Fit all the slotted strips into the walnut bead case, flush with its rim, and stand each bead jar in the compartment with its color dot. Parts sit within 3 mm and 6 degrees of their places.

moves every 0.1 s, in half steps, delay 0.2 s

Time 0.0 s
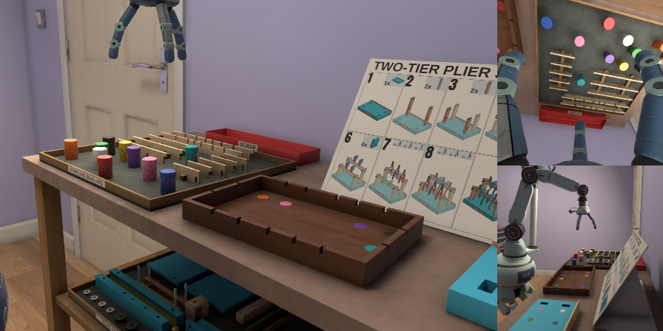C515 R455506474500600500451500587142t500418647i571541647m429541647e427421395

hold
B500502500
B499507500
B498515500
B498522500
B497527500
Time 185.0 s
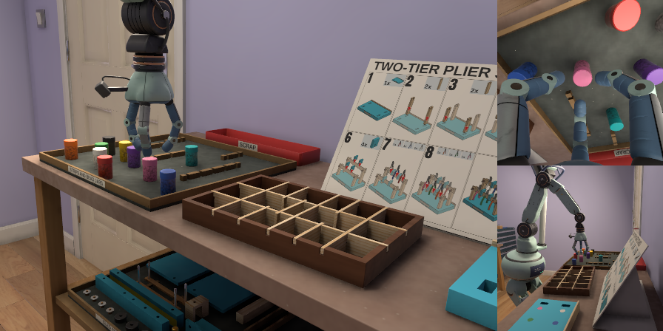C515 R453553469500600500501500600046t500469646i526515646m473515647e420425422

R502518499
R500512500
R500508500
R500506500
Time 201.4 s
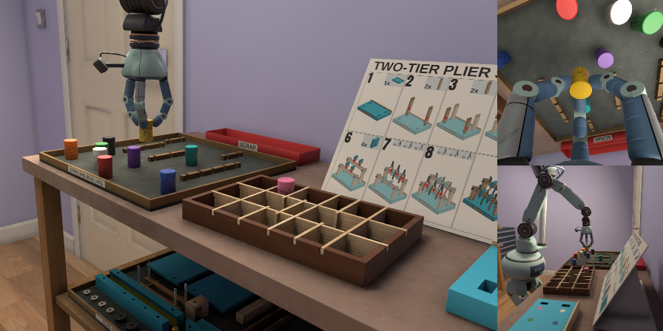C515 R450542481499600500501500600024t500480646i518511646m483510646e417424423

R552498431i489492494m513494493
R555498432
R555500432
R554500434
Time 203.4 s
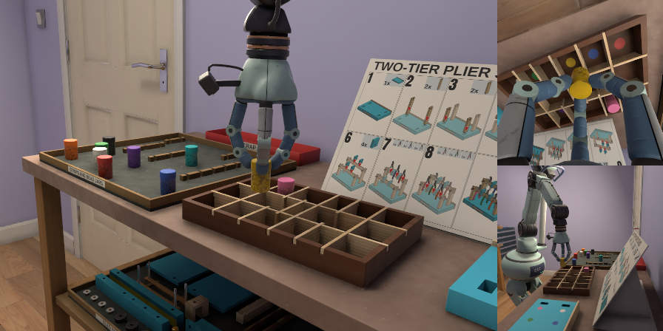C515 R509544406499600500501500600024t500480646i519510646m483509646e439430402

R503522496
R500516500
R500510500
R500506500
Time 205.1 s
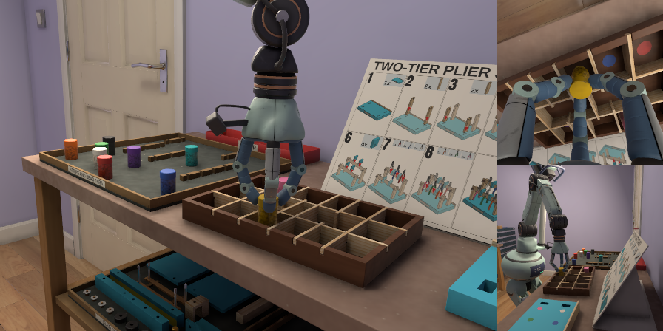C515 R510556405500600500501500600024t500480646i518510646m483509646e446435402

R500508500
R500506500
R500506500
hold
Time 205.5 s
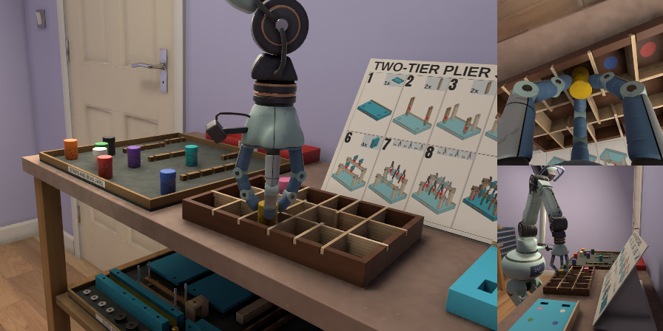C515 R510558405500600500501500600024t500480646i518510646m483509646e447436402

R501502502
hold
hold
Rt500508497i491494496m508495496
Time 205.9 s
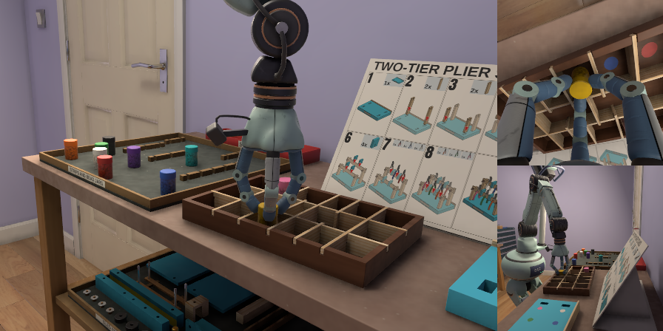C515 R510558405500600500501500600026t500479646i519511646m483510646e447436402

Rt500503499i497498499m503498499
Rt500499500i501501500m499500500
Rt500497500i503502500m497501500
Rt500495500i504502500m496502500
Rt500493500i506503500m493504500
Ri504502500
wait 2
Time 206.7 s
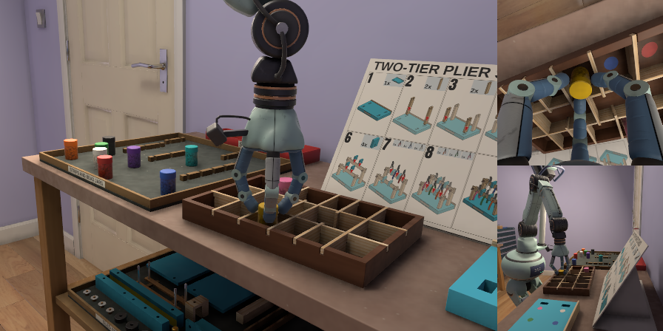C515 R510558405500600500501500600038t500473646i524513646m477513646e447436402

hold
R501498497
R501496497
R500494500
R500488500
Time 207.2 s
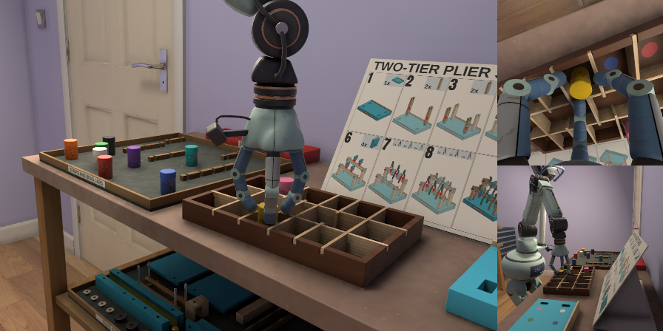C515 R510558405500600500501500600042t500471646i525514646m475514646e447436402

R500482500
R500476500
R500472500
R500482500
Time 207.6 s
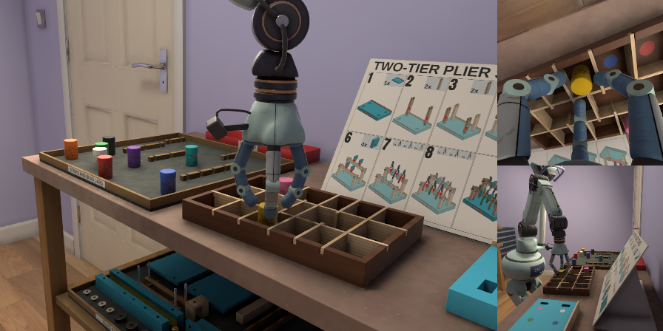C515 R510555405500600500501500600042t500471646i525514646m475514646e445434402

hold
R500500500
hold
R499498503t500498500i502502500m498501500
R496488513
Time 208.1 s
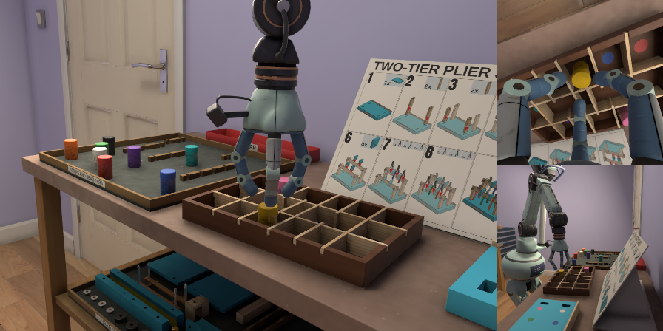C515 R510552405500600500501500600042t500471646i525514646m475514646e444433402

R489480528
R478480554
R470484574
R465492585
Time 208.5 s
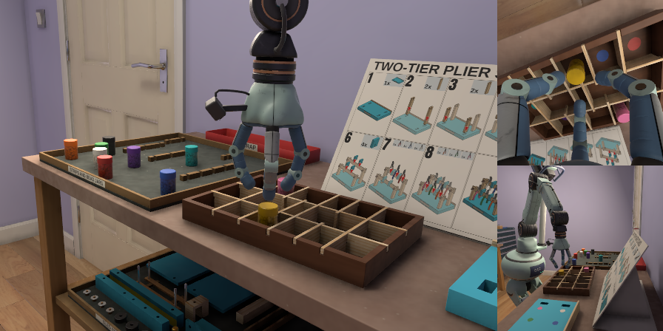C515 R509549409500600500501500600046t500469646i527516646m473515646e441431404

R461498587
R461500587
R462500584
R459500583
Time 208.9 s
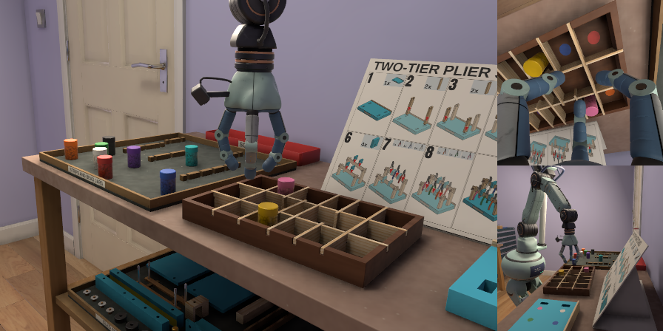C515 R501547428500600499501501600046t500469646i527516646m473515646e436429410

R458498586
R461498587
R462500589
R464498588
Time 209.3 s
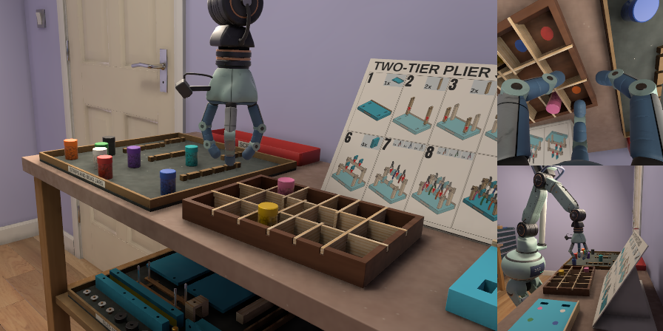C515 R492547447500600499501501600046t500469646i527516646m473515646e433429416

R464498588
R464500588
R464502588
R463502586
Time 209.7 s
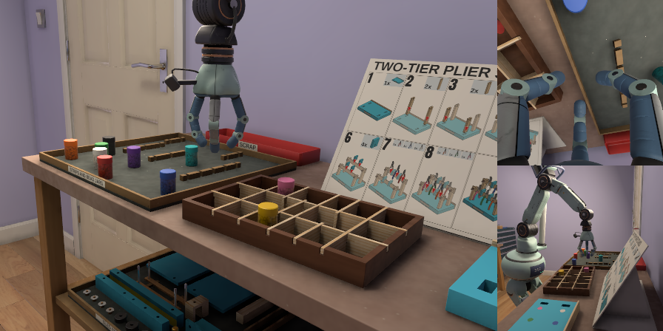C515 R484547466500600499501501600046t500469646i527516646m473515646e431431424

R462500584
R462498584
R464502583
R470512574
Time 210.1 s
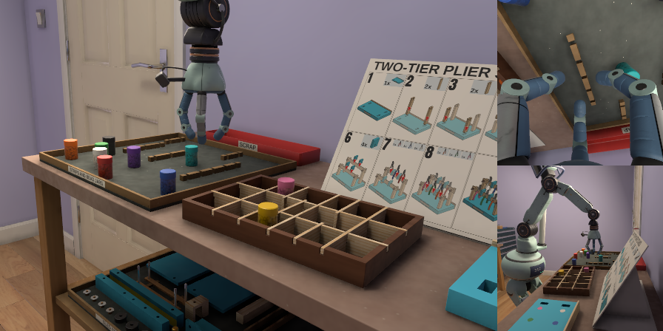C515 R477547485500600499502501600046t500469646i527516646m473515646e430435432

R476524559
R487530536
R494532514
R496528504
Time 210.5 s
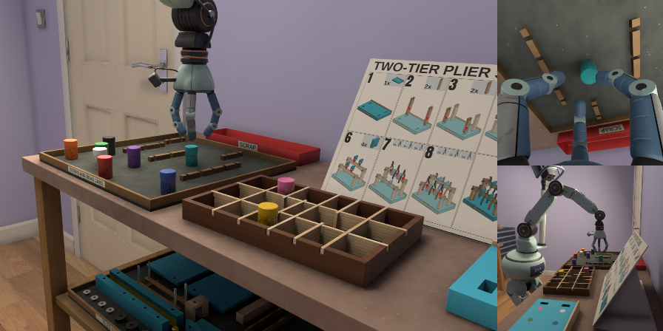C515 R470550500500600499501501600046t500469646i527516646m473515646e430440441

R498522501
R500516500
R500514500
R500510500
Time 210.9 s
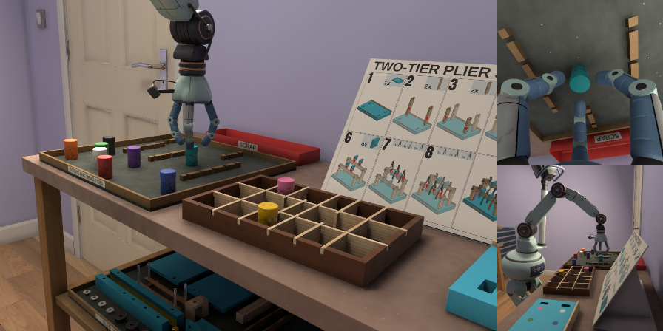C515 R470556501500600500501500600046t500469646i527516646m473515646e431442442

R499506498
hold
hold
hold
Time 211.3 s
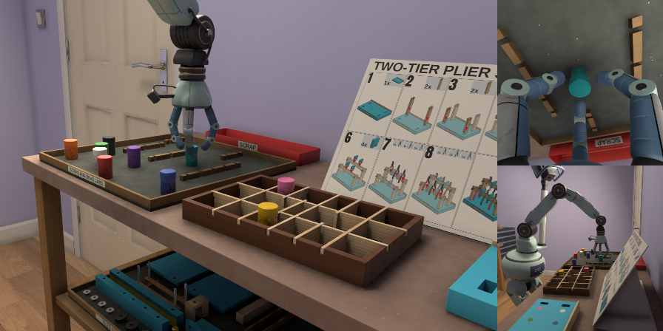C515 R470558501500600500501500600046t500469646i527516646m473515646e432443443

Rt500504500i497498500m504498500
hold
Rt500504500i497498500m504498500
Rt500504500i497498500m504498500
Rt500504500i497498500m504498500
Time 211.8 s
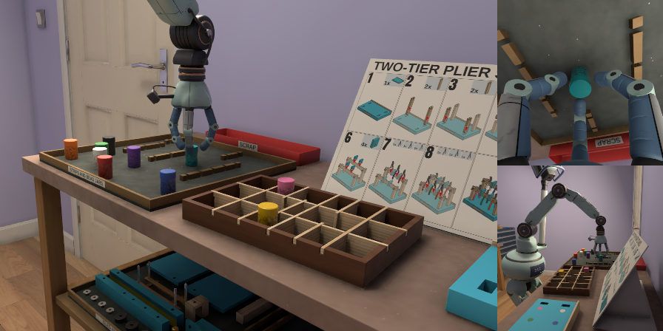C515 R470558501500600500501500600039t500473646i525514646m476513646e432443443

Rt500504500i497498500m504498500
Rt500504500i497498500m504498500
Rt500504500i497498500m504498500
Rt500504500i497498500m504498500
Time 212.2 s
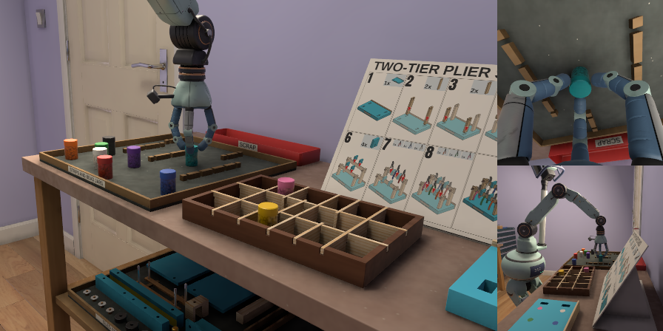C515 R470558501500600500501500600030t500478646i521512646m481511646e432443443

Rt500499500i499500500m499500500
Rt500503498i496498498m505497497
R500502500t500508497i491495496m510494495
Rt500509496i489494495m512493494
Rt500508497
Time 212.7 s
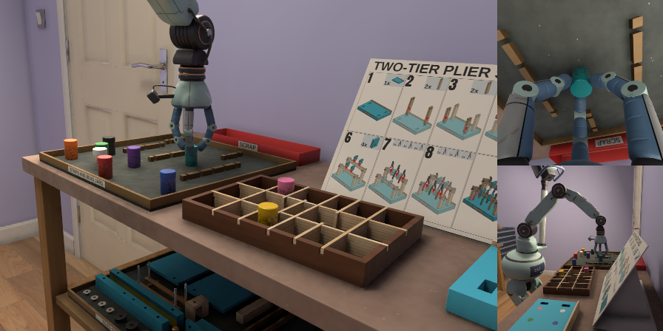C515 R470558501500600500501500600026t500479646i519511646m482510646e432443443

Rm511494495
Rt500506498i492495497m509495497
hold
Rm509495496
hold
R500498500
R500494500
R500486500
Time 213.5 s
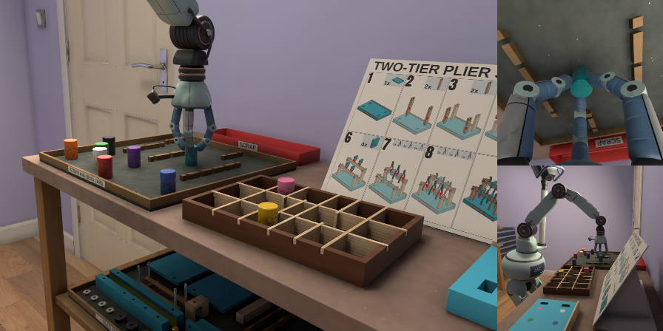C515 R470558501500600500501500600025t500480646i519510646m483510646e432443443

R500480500
R500472500
R500462500
R505456493
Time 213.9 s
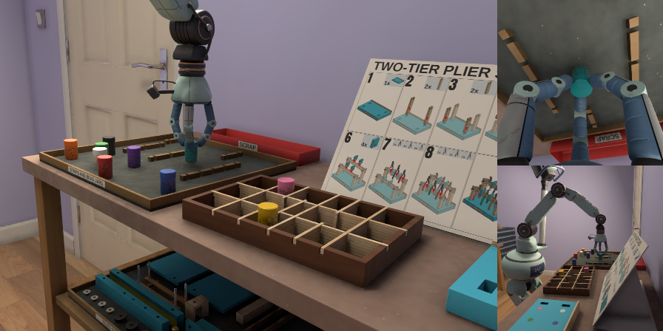C515 R470554501500600500501500600025t500480646i519510646m483510646e431441441

R516448483
R529454465
R543472444
R552486431
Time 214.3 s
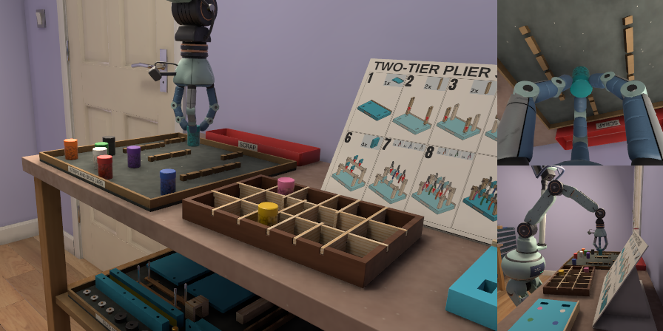C515 R473543497500600500501500600025t500480646i519510646m483510646e429436436

R555492427
R552496426
R555498427t500507497i490496496m509494496
R554500430i491496496m508495496
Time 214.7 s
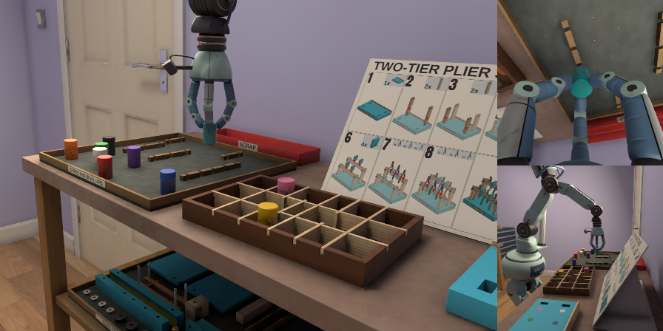C515 R484541481500600500501500600025t500480646i519510646m483510646e432434428

R551502429
R551502429
R553500428
R554498430
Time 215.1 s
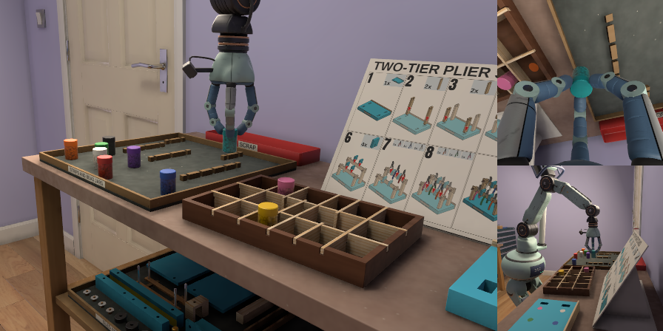C515 R496541465500600500501500600025t500480646i519511646m483510646e436433422

R555498432
R554500430
R557500426
R556500425
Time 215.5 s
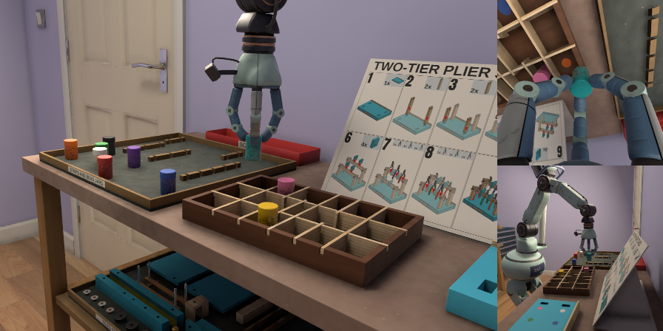C515 R508541449500600500501500600025t500480646i519511646m483510646e440434417

R552500426
R552500426
R555500427
R555500427
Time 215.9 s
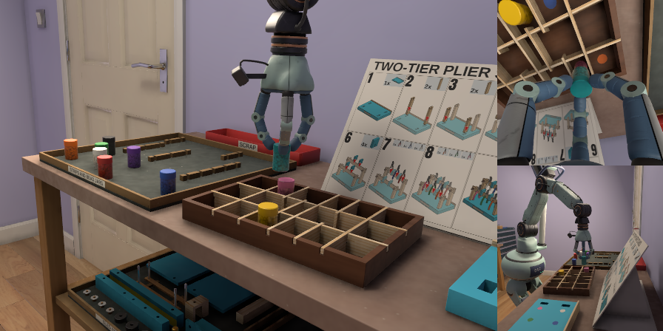C515 R520541433500600500501500600025t500480646i519511646m483510646e446437412

R554500425
R552500426
R553500428
R554500430
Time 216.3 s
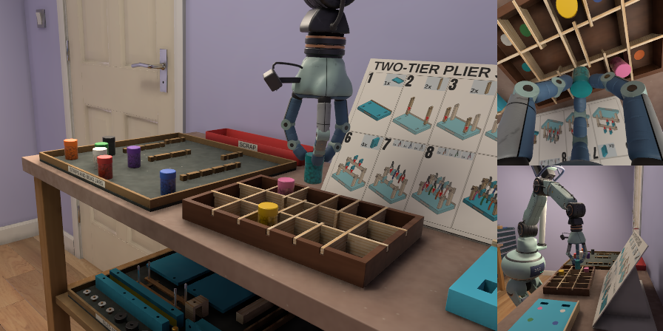C515 R531541416500600500501500600025t500480646i519511646m483510646e453442406

R554502430
R551508436
R544518446
R534526460
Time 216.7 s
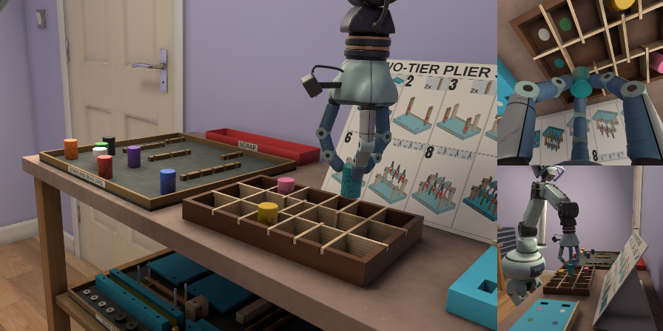C515 R543542401499600500501500600025t500480646i519511646m483510646e461450399

R520528477
R508524489
R501516497
R498512501
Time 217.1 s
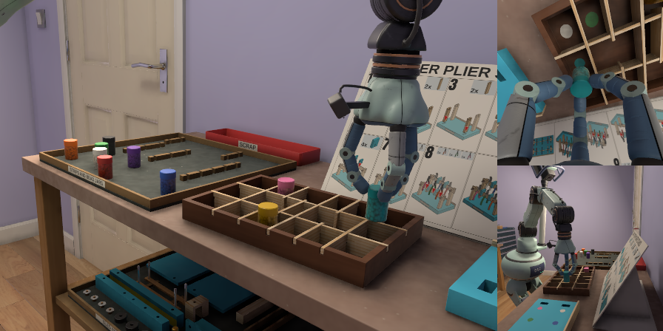C515 R548547395500600500501500600025t500480646i519511646m483510646e466456396

R498508501
R500504500
hold
hold
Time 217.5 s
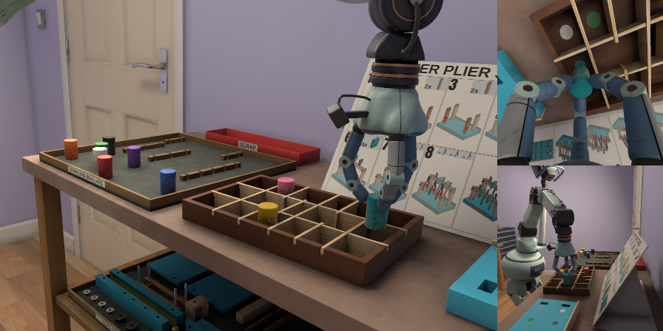C515 R548549395500600500501500600025t500480646i519511646m483510646e466456396

R500502500
R500506500
R500512500
R500516500
R500516500
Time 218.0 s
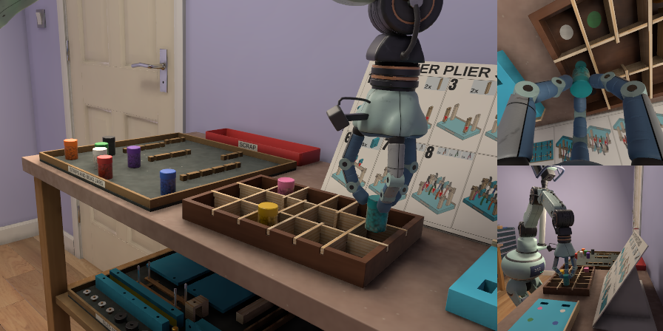C515 R548551395500600500501500600025t500480646i519511646m483510646e467457396

R499516503
R498514501
R500514500
R499512498
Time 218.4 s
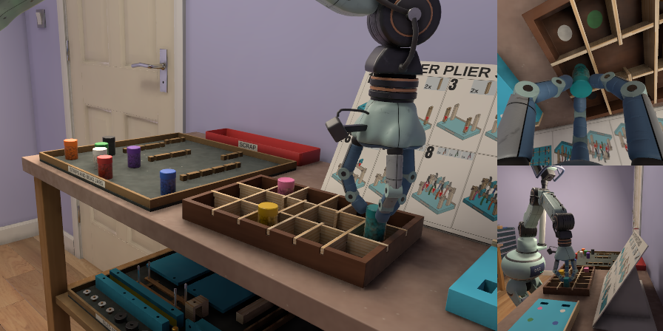C515 R548554395500600500501500600025t500480646i519511646m483510646e467458397

R500512500
R500510500
R500506500
R500504500
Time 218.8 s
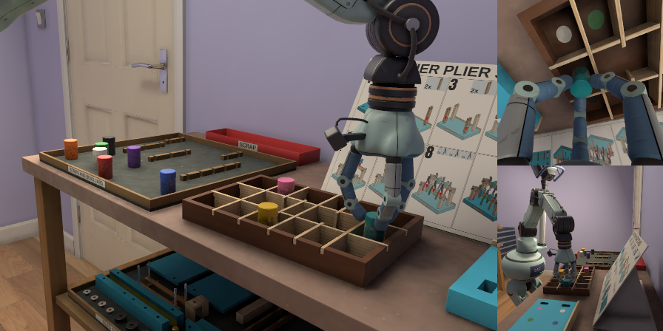C515 R548557395500600500501500600025t500480646i519511646m483510646e468459397

R500504500
hold
hold
hold
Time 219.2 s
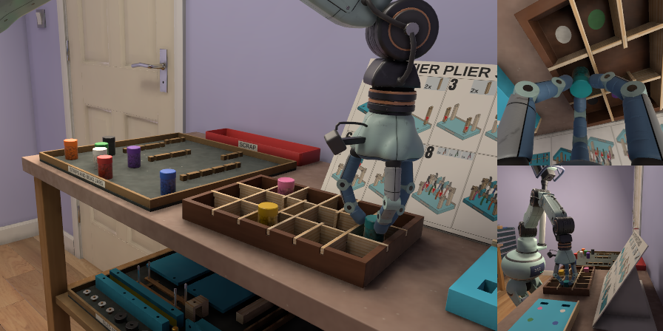C515 R548557395500600500501500600025t500480646i519511646m483510646e468459397

Rt500503499i496498498m505498498
Rt500499500i499500500m501500500
Rt500498500i502501500m498501500
R500502500t500496500i503502500m496502500
Rt500493500i506504500m493504500
hold
Rt500496500i502501500
hold
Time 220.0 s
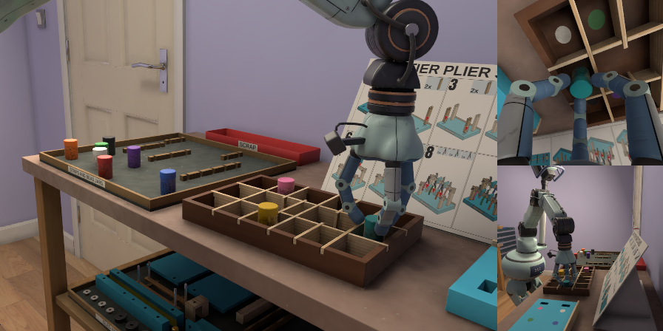C515 R548558395500600500501500600037t500474646i524514646m477513647e468460397

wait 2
R500498500
R500494500
R500490500
R500484500
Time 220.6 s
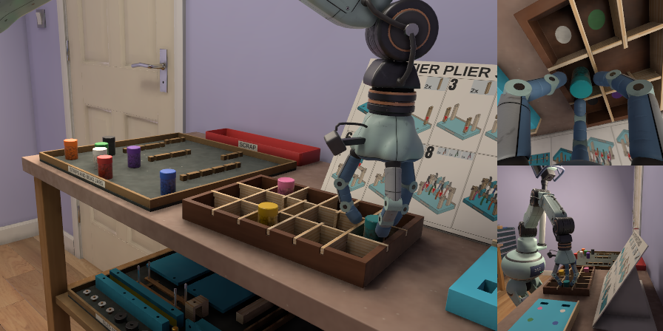C515 R548557395500600500501500600041t500472646i525514646m475514647e468459397

R500478500
R499472498
R499476498
hold
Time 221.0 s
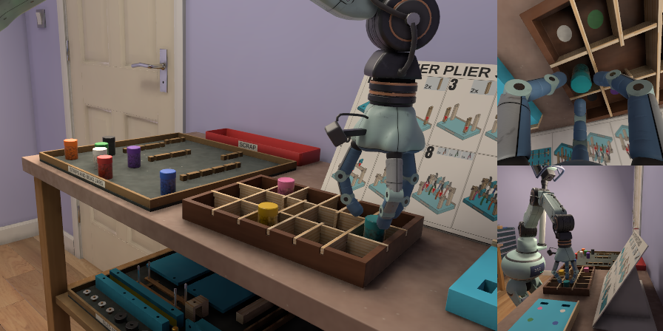C515 R548553395500600500501500600041t500472646i525514646m475514647e467457396

hold
hold
R485490510t500497500i502501500m498501500
R467482523
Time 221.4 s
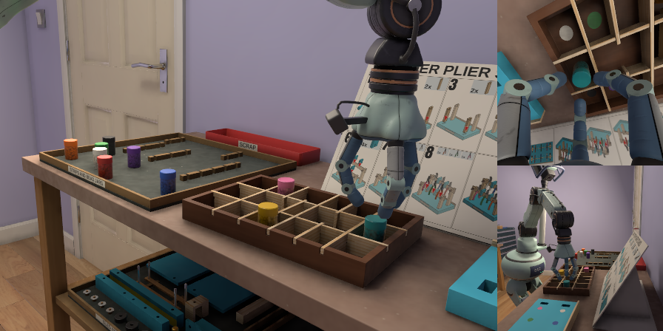C515 R548551395500600500501500600041t500472646i525514646m475514647e467457396

R448480540m499501500
R435486549
R429490554
R428494552
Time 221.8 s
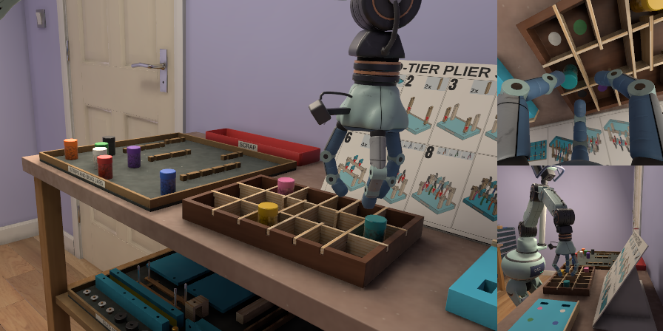C515 R539548401500600500501500600046t500469646i527515646m473515647e459447400

R426498553
R427498555
R425498556
R425498556
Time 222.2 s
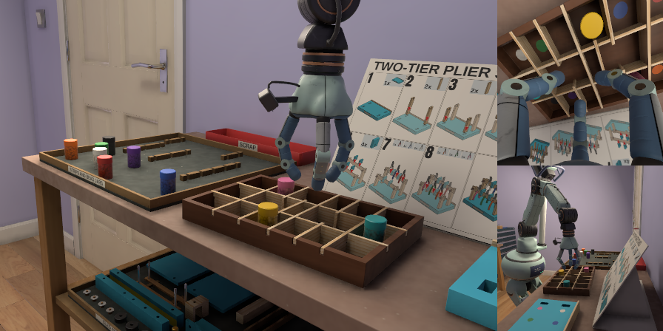C515 R523547413501600500501500600046t500469646i527515646m473516647e448437405

R426500553
R424500554
R426500553
R426500553
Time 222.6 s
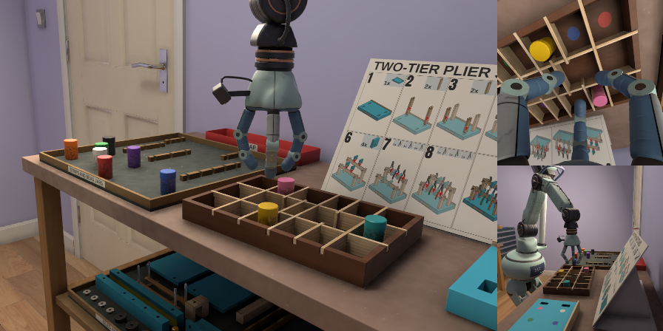C515 R507547426501600500501500600046t500469646i527515646m473516647e438431409

R424500554
R421502556
R420500554
R422498553
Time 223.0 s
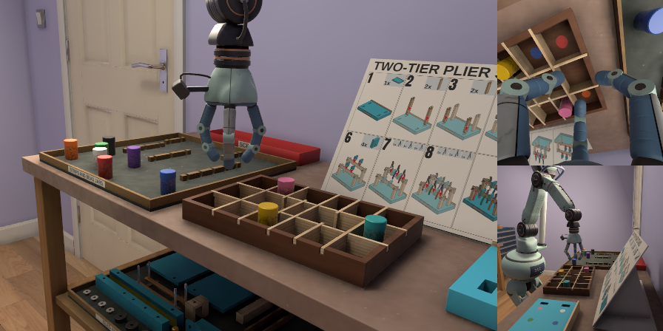C515 R490547438501600500501500600046t500469646i527515646m473516647e429426412

R422500553
R422502553
R422502553
R425500551
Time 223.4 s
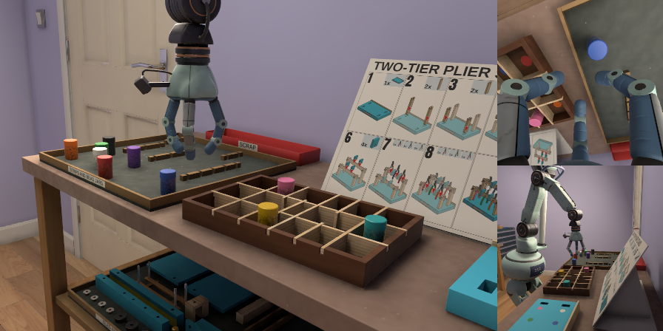C515 R473547450501600499501501600046t500469646i527515646m473516647e421423414

R424498554
R426496558
R426498558
R425500556
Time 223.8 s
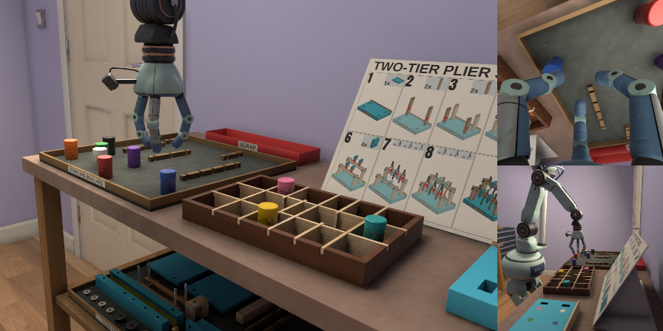C515 R456547462501600499501501600046t500469646i527515646m473516647e416422416

R424500554
R423498557
R424500554
R427504551
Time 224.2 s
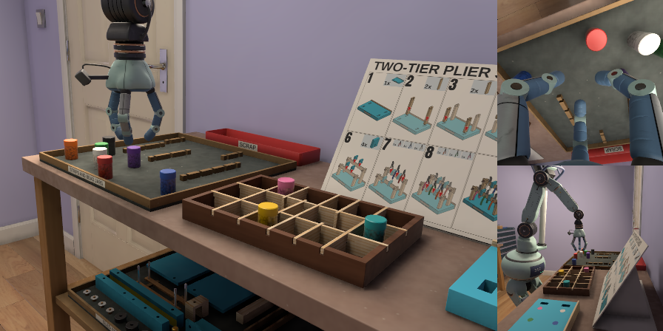C515 R439546474501600499501501600046t500469646i527515646m473516647e413422420

R435516544
R449528537
R470532524
R486530512
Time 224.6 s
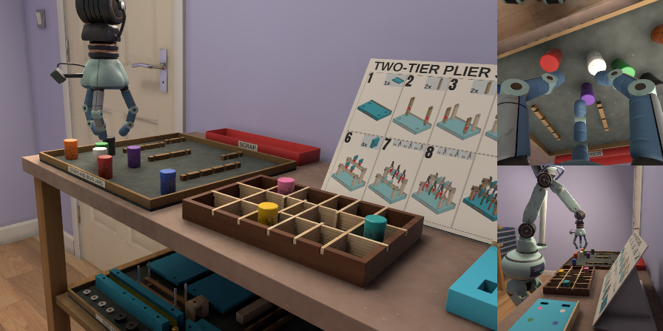C515 R424549485501600499501501600046t500469646i527515646m473516647e410424427

R496526502
R499524498
R502520499
R500514500
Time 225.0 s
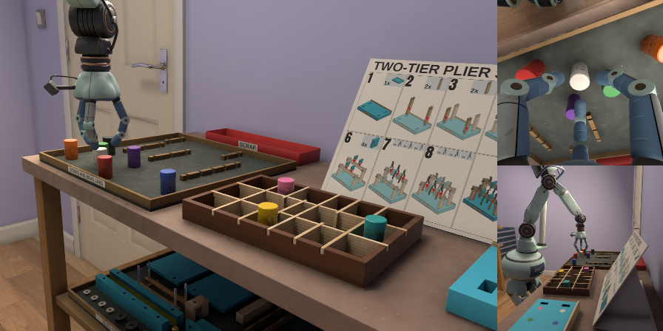C515 R421555487500600500501500600046t500469646i527515646m473516647e411427432

R500508500
R500506500
hold
hold
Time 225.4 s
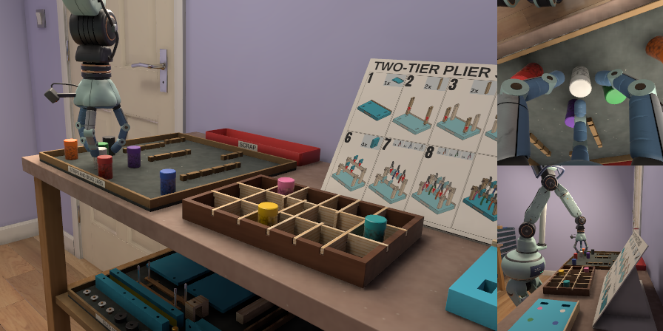C515 R421558487500600500501500600046t500469646i527515646m473516647e412428433

hold
Rt500504500i496498500m504497500
hold
Rt500504501m505497500
Rt500504501i496498501m505497500
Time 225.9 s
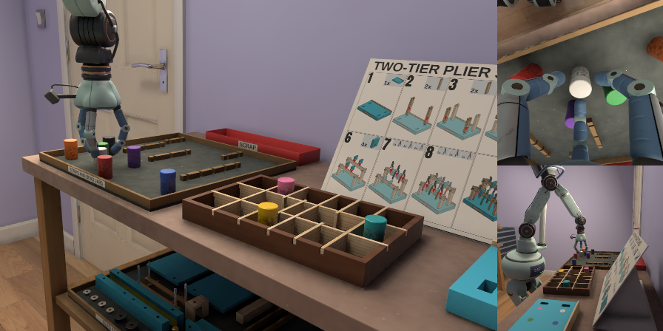C515 R421558487500600500501500600040t500472646i524514646m476514647e412428434

Rt500505500m505498500
Rt500506500i496498500m505497500
Rt500506500i495497500m505497500
Rt500506500i495497500m505497500
